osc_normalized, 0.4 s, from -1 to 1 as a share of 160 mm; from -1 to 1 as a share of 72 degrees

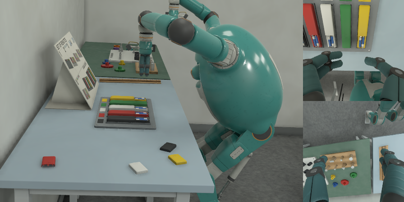R 283 -421 229, 0 0 -100, 0 100 0, 126, tips 0 -75 146, 12 74 147, -12 74 147. L 400 220 141, 0 0 -100, 7 -100 0, 48, tips 0 33 129, 12 -32 131, -12 -32 131. Base. Camera 315 1905 537, 3 -96 -29, -100 -4 6

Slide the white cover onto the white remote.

[0.000, 0.000, 0.000, 0.000, 0.000, 0.000, -1.00, 0.000, 0.000, 0.000, 0.000, 0.000, 0.000, 0.000, 0.000, 0.000, 0.000, 0.000, 0.000, 0.000, 0.000, 0.000, 0.25, 0.000, 0.000, 0.000, 0.000, 0.000, 0.000, 0.000, 0.000, 0.000, -0.044, 0.412, -0.007]
